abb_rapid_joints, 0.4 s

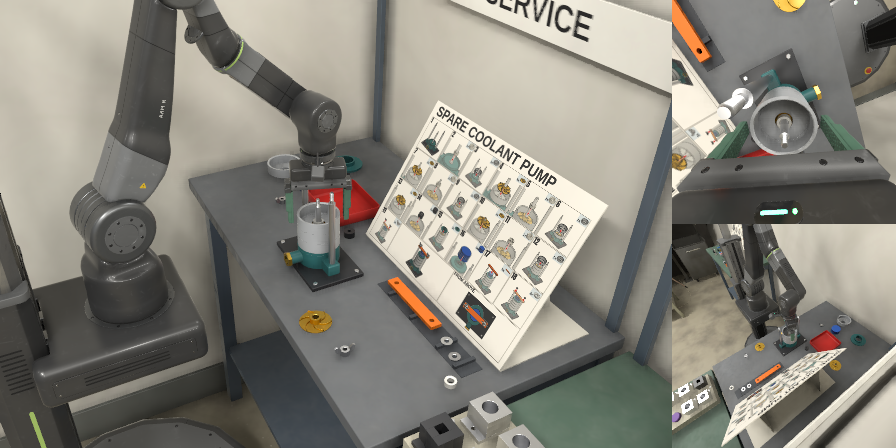R joints -10 30 104 0 47 -60, 464 4 119, 0 0 -100, -94 35 0, 104. Torso joints 466. Base. Camera -43 -1059 873, 38 74 -55, 89 -46 0
MoveAbsJ [-9.9,29.5,103.5,-0.3,47.1,-59.6], vmax, fine, tool0;
g_MoveTo 103.5;
Set_torso [465.7];
Set_base [0.0,0.0,0.0];

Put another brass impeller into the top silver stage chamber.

MoveAbsJ [-9.8,28.6,102.9,-0.3,48.6,-59.8], vmax, fine, tool0;
